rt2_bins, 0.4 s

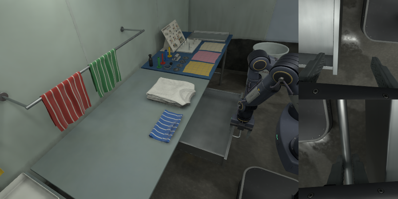R 351 -142 743, 2 0 -100, 100 1 2, 14. L 361 90 912, 1 0 -100, -100 0 -1, 80. Base. Camera 388 917 1772, 44 -65 -61, -87 -49 -11

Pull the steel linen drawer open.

0 120 128 128 128 129 128 255 128 128 128 128 128 128 70 128 128 128
